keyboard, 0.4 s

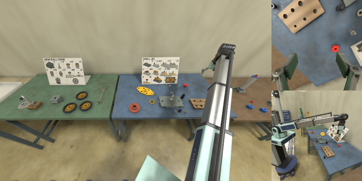R 616 469 634, 0 100 0, -86 0 51, 82. Base. Camera 716, 0 71 70, 100 0 0

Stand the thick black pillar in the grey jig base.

> a52 f29 s33 q10 x17
